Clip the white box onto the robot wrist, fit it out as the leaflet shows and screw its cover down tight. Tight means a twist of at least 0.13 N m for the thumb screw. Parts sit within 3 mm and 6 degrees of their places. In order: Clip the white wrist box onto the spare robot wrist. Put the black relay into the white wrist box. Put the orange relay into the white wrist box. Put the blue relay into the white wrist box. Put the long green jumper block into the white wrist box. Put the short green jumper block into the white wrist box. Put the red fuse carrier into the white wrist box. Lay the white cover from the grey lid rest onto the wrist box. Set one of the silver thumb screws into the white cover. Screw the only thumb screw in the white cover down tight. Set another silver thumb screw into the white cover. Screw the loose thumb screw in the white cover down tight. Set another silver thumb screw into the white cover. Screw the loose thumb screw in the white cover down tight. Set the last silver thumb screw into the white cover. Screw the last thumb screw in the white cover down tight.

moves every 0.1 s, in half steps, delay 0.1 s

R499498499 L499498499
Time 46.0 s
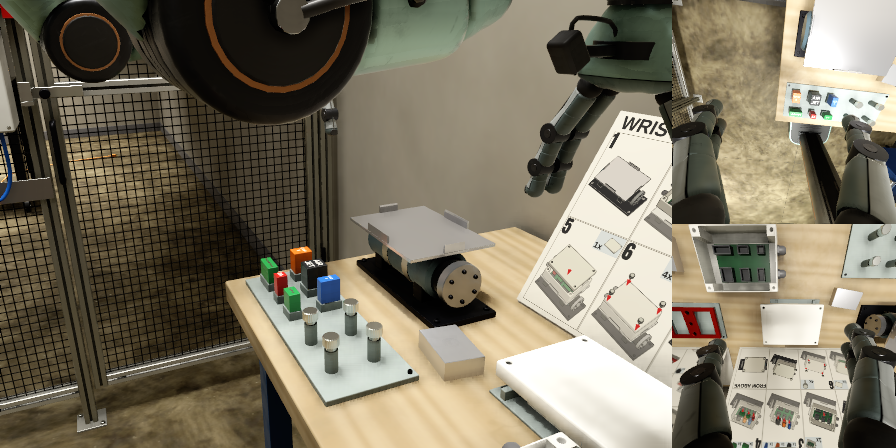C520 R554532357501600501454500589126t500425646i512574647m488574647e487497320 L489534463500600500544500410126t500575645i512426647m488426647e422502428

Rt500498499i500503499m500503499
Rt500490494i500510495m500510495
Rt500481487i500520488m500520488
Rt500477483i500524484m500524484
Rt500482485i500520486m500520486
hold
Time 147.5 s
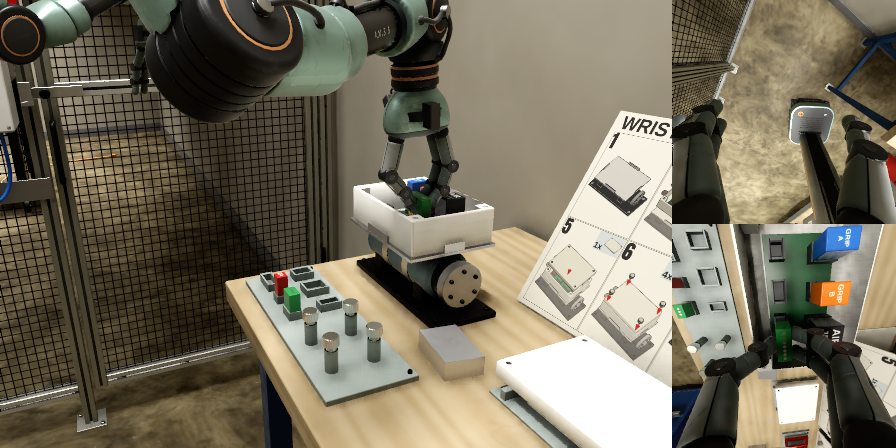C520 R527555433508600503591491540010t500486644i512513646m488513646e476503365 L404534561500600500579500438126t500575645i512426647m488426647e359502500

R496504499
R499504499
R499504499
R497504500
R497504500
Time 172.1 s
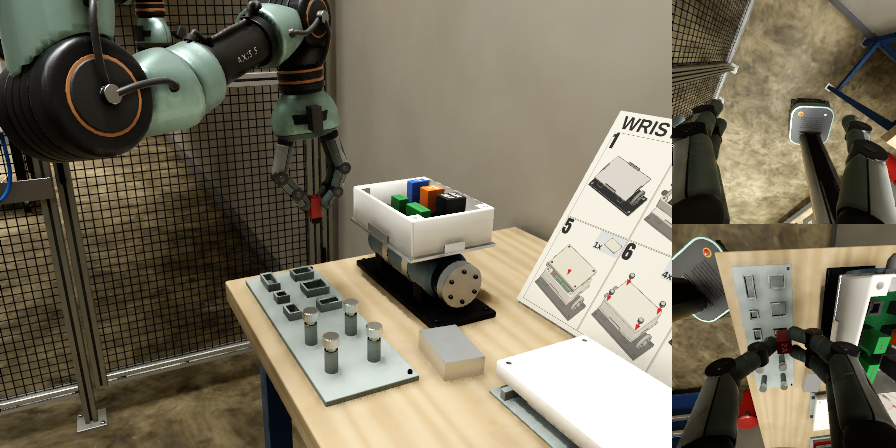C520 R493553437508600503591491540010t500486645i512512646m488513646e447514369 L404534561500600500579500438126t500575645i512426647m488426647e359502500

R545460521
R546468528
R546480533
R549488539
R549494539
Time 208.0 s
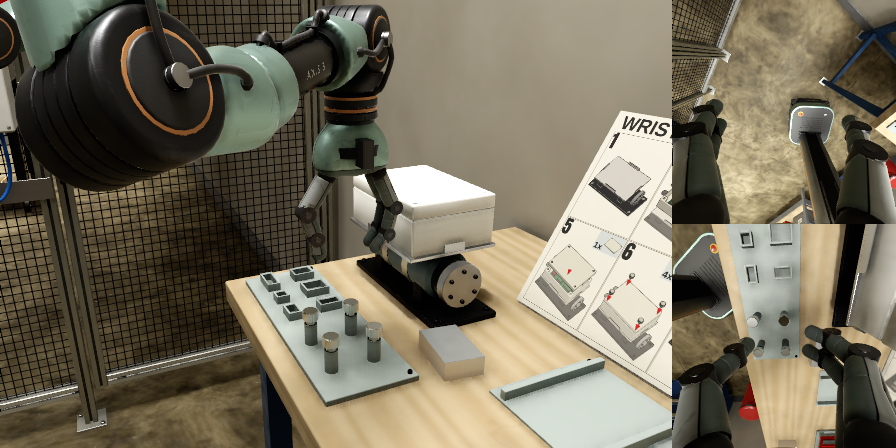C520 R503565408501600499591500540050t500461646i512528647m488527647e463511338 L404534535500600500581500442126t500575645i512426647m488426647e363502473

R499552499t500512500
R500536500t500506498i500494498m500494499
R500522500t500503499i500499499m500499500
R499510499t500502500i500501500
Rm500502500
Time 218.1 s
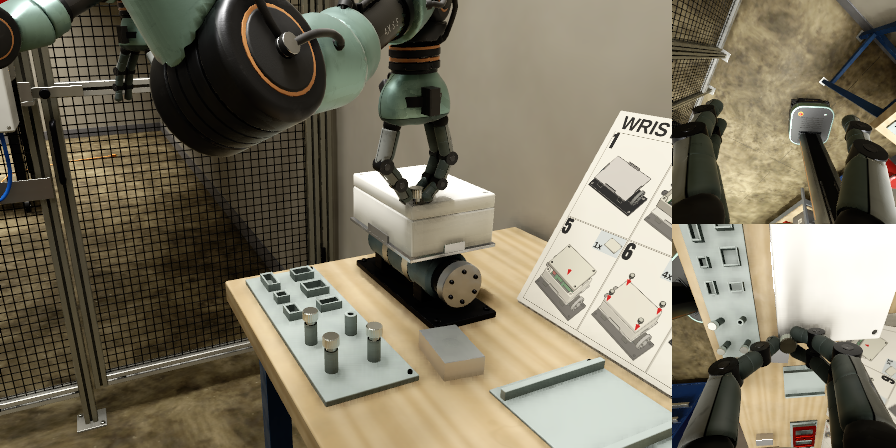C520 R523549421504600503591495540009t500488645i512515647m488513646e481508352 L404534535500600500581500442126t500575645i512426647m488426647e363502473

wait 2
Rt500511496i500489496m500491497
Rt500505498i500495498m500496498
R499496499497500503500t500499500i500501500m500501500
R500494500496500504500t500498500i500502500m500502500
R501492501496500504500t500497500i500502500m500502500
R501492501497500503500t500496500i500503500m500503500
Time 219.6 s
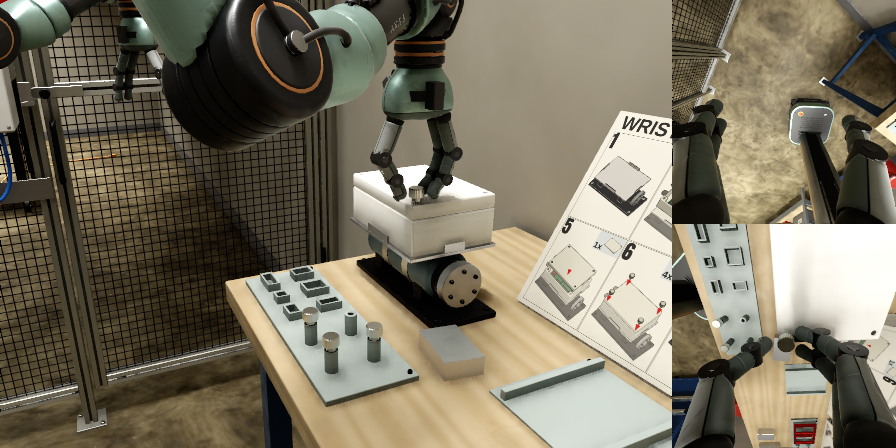C520 R524548422501600500591499540024t500479646i512520647m488520646e482508355 L404534535500600500581500442126t500575645i512426647m488426647e363502473

R501500496
hold
R500498497
hold
hold
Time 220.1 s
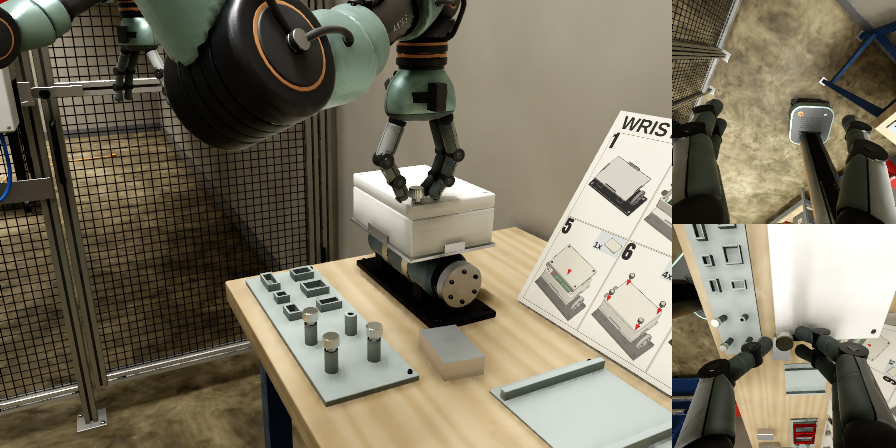C520 R524548421501600500591499540024t500479646i512520647m488520646e483507355 L404534535500600500581500442126t500575645i512426647m488426647e363502473

Rt500505500i500495500m500496500
hold
Rt500505500i500494500m500496500
Rt500505500i500494500m500495500
Rt500501500i500494500
Ri500499499m500495500
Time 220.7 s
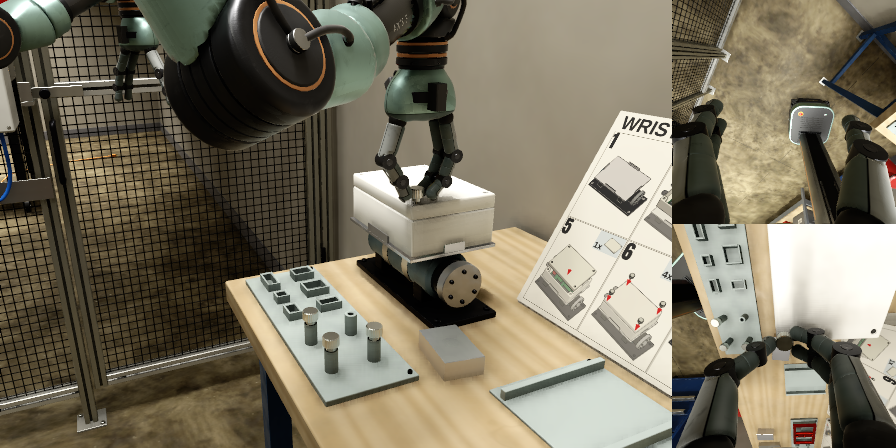C520 R524548421501600500591499540013t500484646i512514648m488514646e483507355 L404534535500600500581500442126t500575645i512426647m488426647e363502473

Rm500495500
Ri500500499m500495500
Rm500495500
Rt500504498i500498499m500499499
Rt500507497i500495498m500497498
Rt500508497m500496498
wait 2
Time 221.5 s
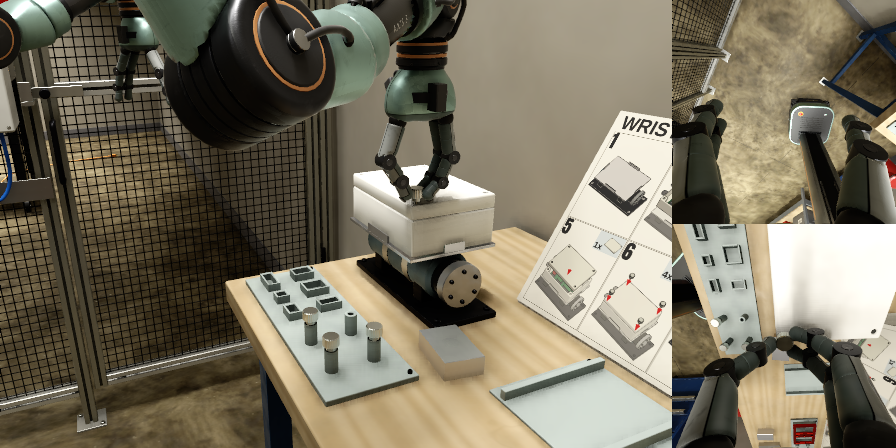C520 R524548421501600500591499540010t500485645i512514647m488510646e483507355 L404534535500600500581500442126t500575645i512426647m488426647e363502473

Ri500495499
hold
Rm500496498
Ri500494498
Rt500507497
Rt500508497
hold
Rm500495498
hold
hold
hold
Rt500509497i500494498
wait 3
R499498499500508500500
R499498499500520500500
R499498499500528500500
R499498499500530500500
R500498500500530500500
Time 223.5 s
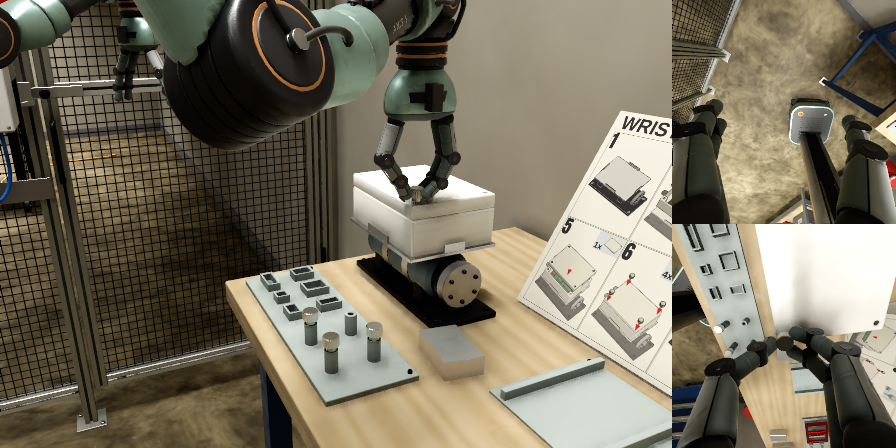C520 R524548421501600499596499528010t500485645i512514647m488510646e483507355 L404534535500600500581500442126t500575645i512426647m488426647e363502473

R499498499500530500500
R499498499500530500500
R499498499500530500500
R499498499500530500500
R500498497500530500500
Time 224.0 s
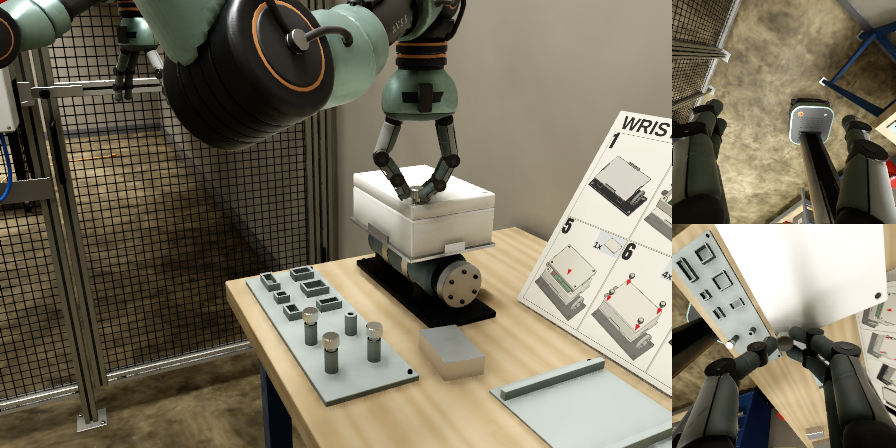C520 R524548421500600499600500497010t500485645i512513647m488510646e483507355 L404534535500600500581500442126t500575645i512426647m488426647e363502473

R500498497500530500500
R499498499500530500500
R499498499500530500500
R499498499500532500500
R499498499500530500500
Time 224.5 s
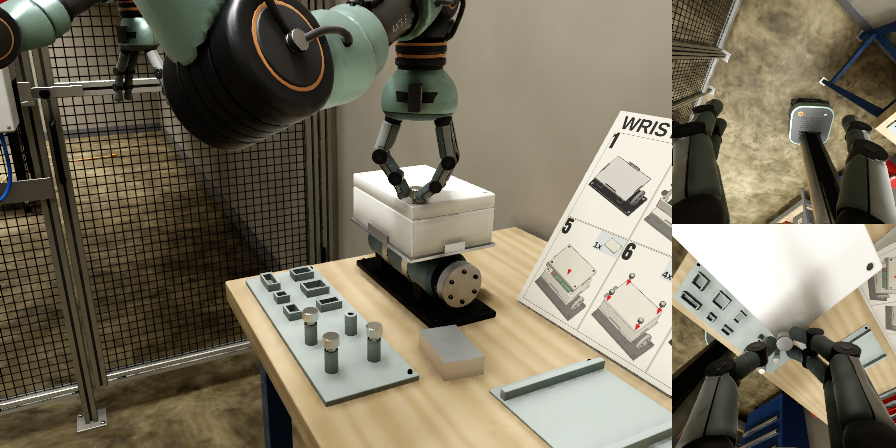C520 R524548421500600499595500468010t500485645i512513647m488509646e483507355 L404534535500600500581500442126t500575645i512426647m488426647e363502473

R500498497500530500500
R499498499500530500500
R497498497500530500500
R497498497500522500500
R499498499500510500500
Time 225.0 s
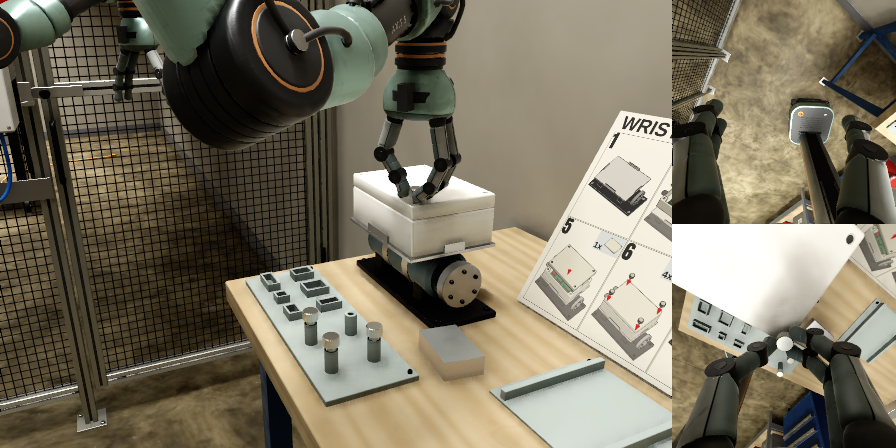C520 R524548421500600499582500443010t500485645i512513647m488509646e482507355 L404534535500600500581500442126t500575645i512426647m488426647e363502473

hold
hold
R499498499500518500500
R499498499500548500500
R499498499500570500500
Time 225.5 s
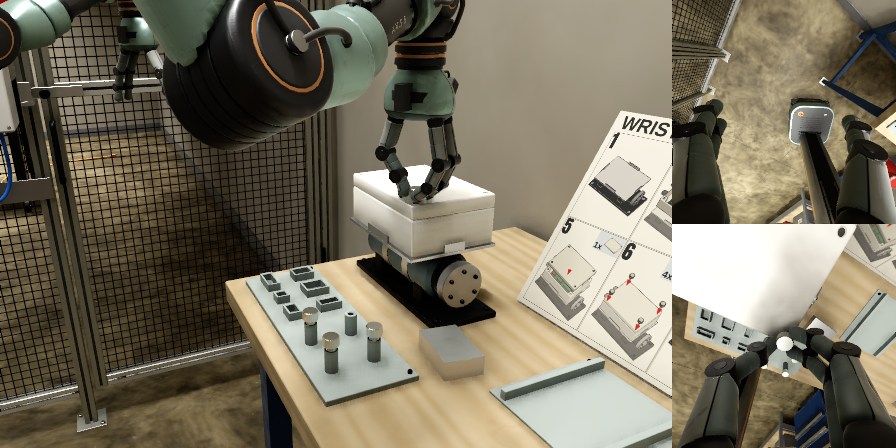C520 R524548421499600499574500433010t500485645i512513647m488509646e482508355 L404534535500600500581500442126t500575645i512426647m488426647e363502473

R499498499500576500500
R499498499500576500500
R499498499500578500500
R499498499500560500500
R499498499500528500500
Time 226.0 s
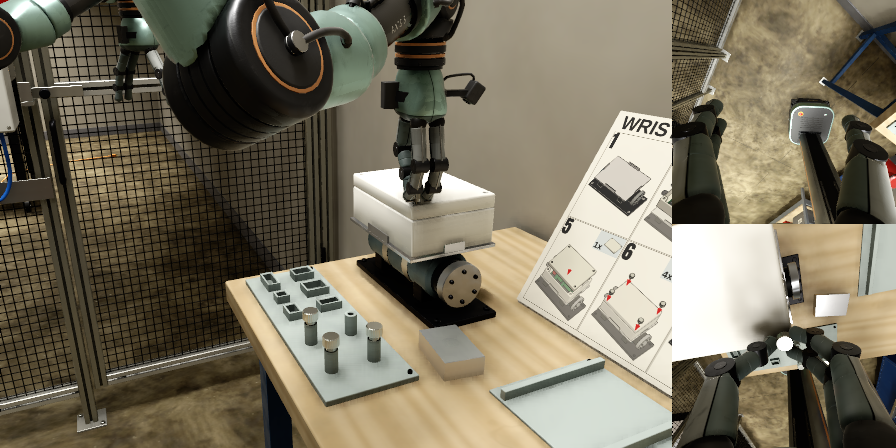C520 R524548422499600500513500401010t500485645i512513647m488509646e482508355 L404534535500600500581500442126t500575645i512426647m488426647e363502473

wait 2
Rt500507497i500495498m500496498
Rt500502499i500498499m500499499
Rt500499500i500501500m500501500
Rt500498500i500502500m500502500
Rt500497500i500503500m500503500
Rm500503500
Ri500502500
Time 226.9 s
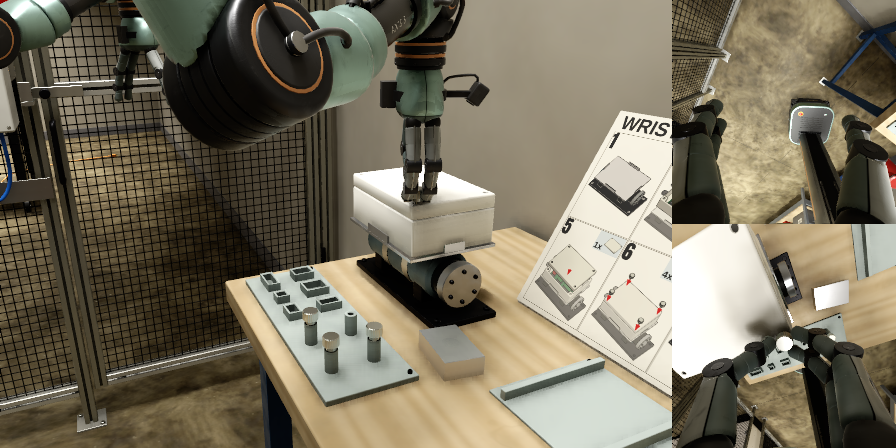C520 R524548421499600500507500400016t500481646i512517647m488513646e482508355 L404534535500600500581500442126t500575645i512426647m488426647e363502473

Rt500501500m500504500
Rt500501500
hold
Rm500502501
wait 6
R499498499500486500500
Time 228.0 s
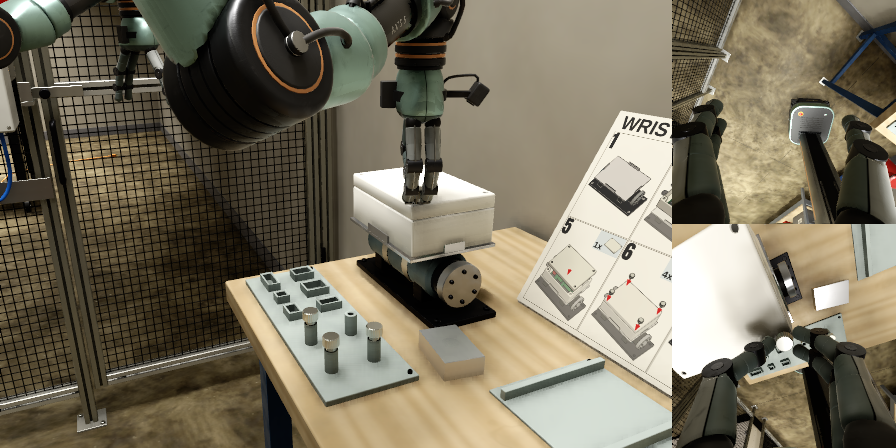C520 R524548421499600500507500400018t500482646i512517647m488517647e482508356 L404534535500600500581500442126t500575645i512426647m488426647e363502473

R499498499500462500500
R499498499500446500500
R500498497500440500500
R500498497500438500500
R501498499501440499500
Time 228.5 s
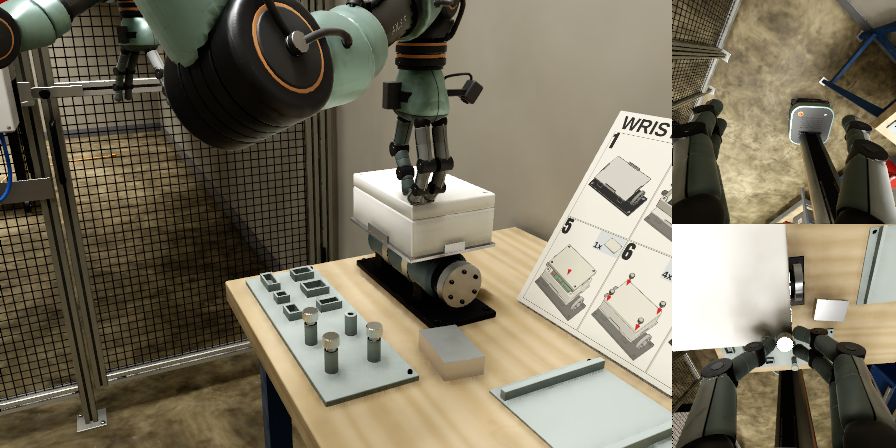C520 R524548421499600499547500412018t500482646i512517647m488517647e483507356 L404534535500600500581500442126t500575645i512426647m488426647e363502473

R500498500501440499500
R499498499500438500500
R497498497500438500500
R499498499500438500500
R499498499500440500500
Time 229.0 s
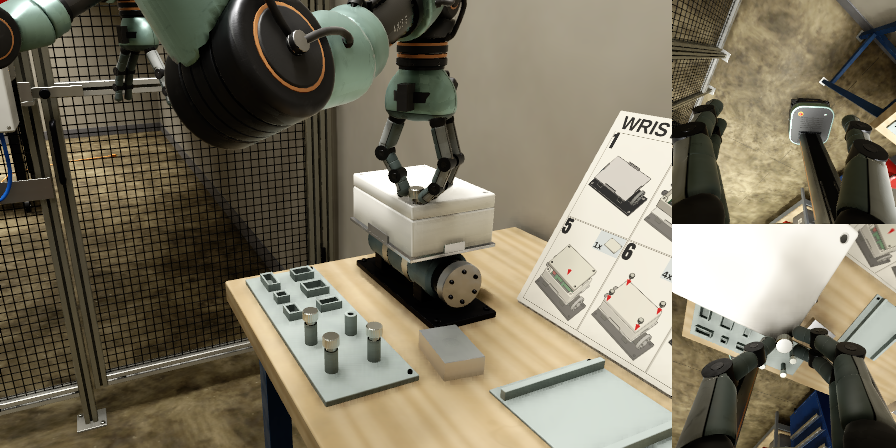C520 R524548422500600499588500452018t500482646i512517647m488517647e483507356 L404534535500600500581500442126t500575645i512426647m488426647e363502473

R499498499500440500500
R499498499500440500500
R499498499500438500500
R497498497500440500500
R497498497501440499500
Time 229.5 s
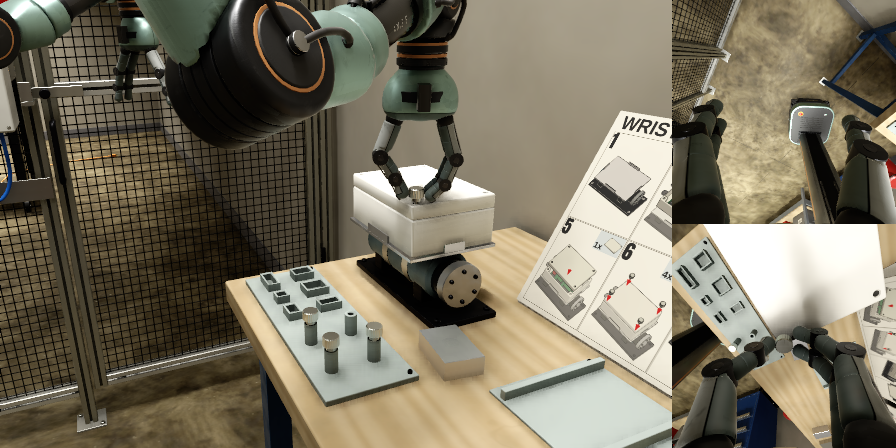C520 R524548422500600499600500509019t500482646i512517647m488517647e482508356 L404534535500600500581500442126t500575645i512426647m488426647e363502473

R500498497501440499500
R500498497500438500500
R499498499500440500500
R499498499500440500500
R499498499500440500500
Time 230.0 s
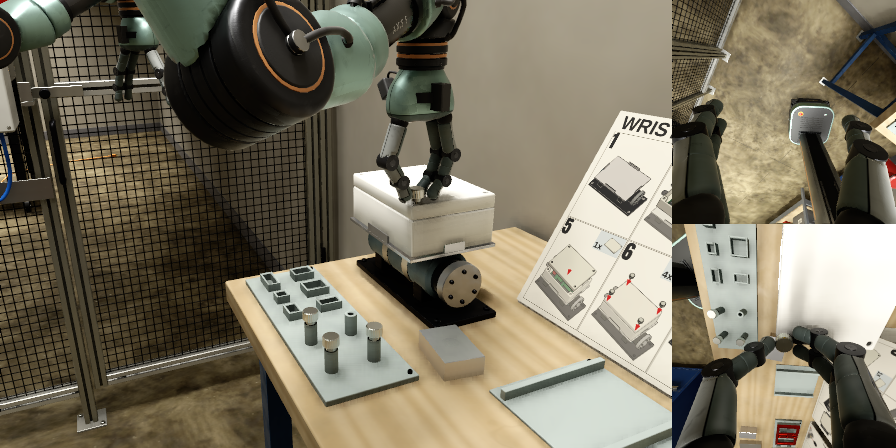C520 R524548422501600500579499561019t500482646i512517647m488517647e483507355 L404534535500600500581500442126t500575645i512426647m488426647e363502473

R499498499500438500500
R499498499500440500500
R499498499500440500500
R497498500500438500500
R497498500500440500500
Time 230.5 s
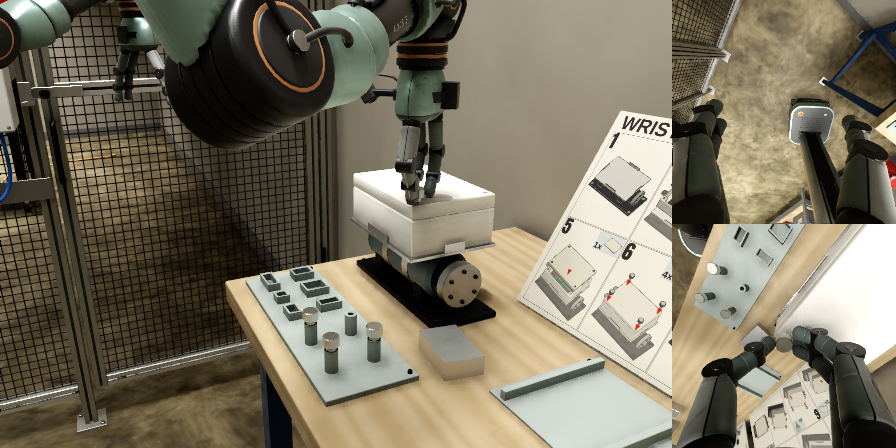C520 R524548422501600500532500595019t500482646i512517647m488517647e483508356 L404534535500600500581500442126t500575645i512426647m488426647e363502473

R499498499500440500500
R499498499501452499500
R499498499501476499500
hold
hold
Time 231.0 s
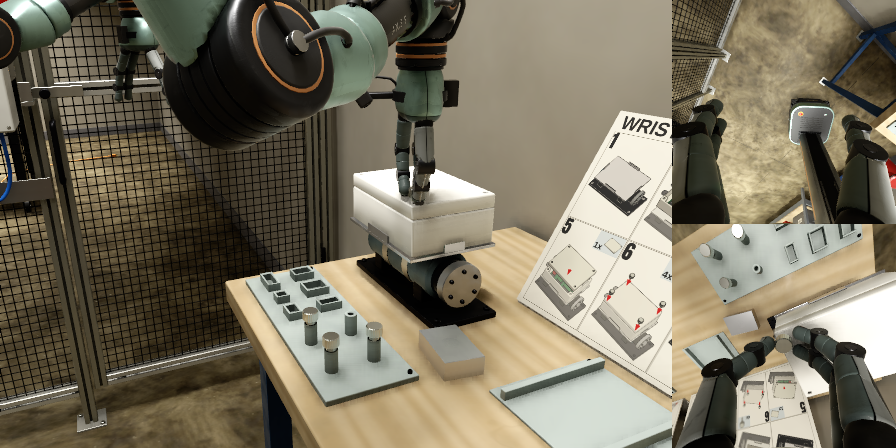C520 R524548422501600501493499600019t500481646i512517647m488517647e482508355 L404534535500600500581500442126t500575645i512426647m488426647e363502473

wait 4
Ri500495500m500494500
hold
Ri500495500m500494500
Ri500494500m500494500
Ri500495500m500498500
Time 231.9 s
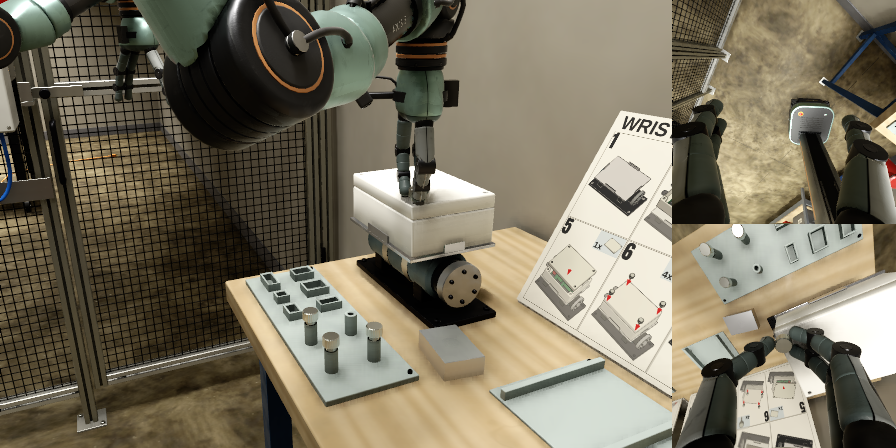C520 R524548422501600501493499600014t500481646i512513647m488512647e482508355 L404534535500600500581500442126t500575645i512426647m488426647e363502473

R499498499i500494500m500499499
Rt500504499i500498499m500496498
Rt500507497i500496497m500494497
Rt500508497i500496497m500493498
hold
hold
hold
Ri500495498
hold
hold
Rt500507498
hold
Rm500493497
Rt500508497i500494498
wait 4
R499496499500518500500t500509497
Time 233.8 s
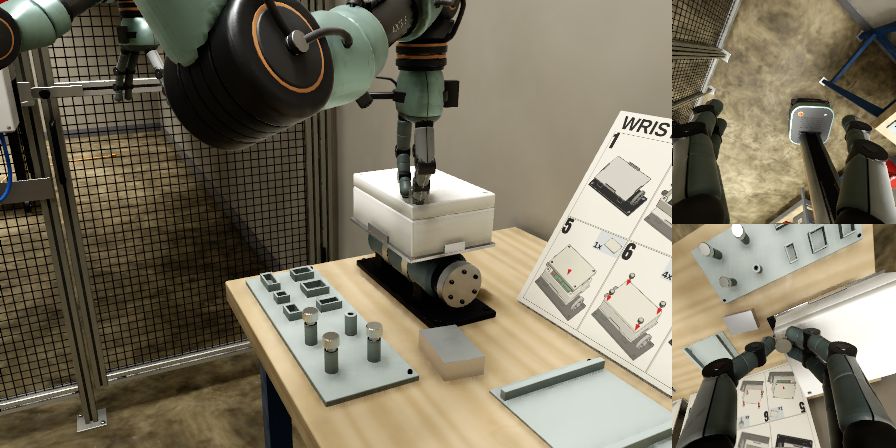C520 R524548422501600501493499600010t500483645i512510647m488510647e482508355 L404534535500600500581500442126t500575645i512426647m488426647e363502473

R499496499500550500500m500492497
R499498499500572500500
R499498499500576500500i500493497
R499496499500578500500
R499496499500580500500
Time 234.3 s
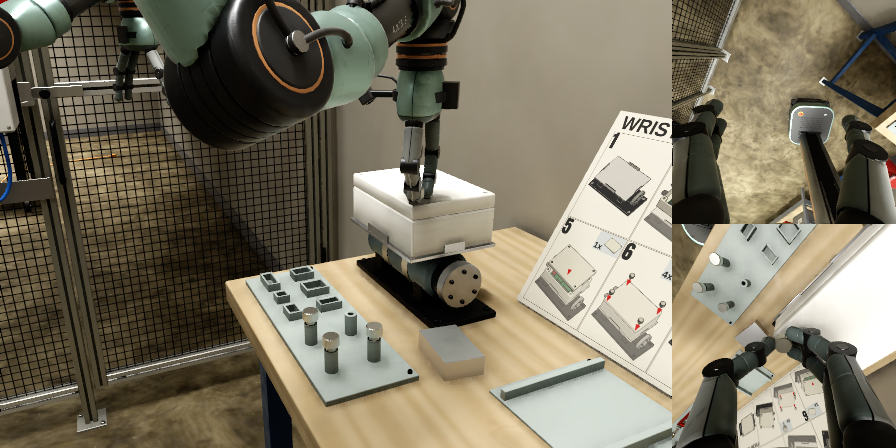C520 R524548422501600500546499589010t500483645i512510647m488510647e482508356 L404534535500600500581500442126t500575645i512426647m488426647e363502473

R499498499500578500500
R499498499500578500500
R497496497500578500500
R497496497500576500500
R499498499500578500500
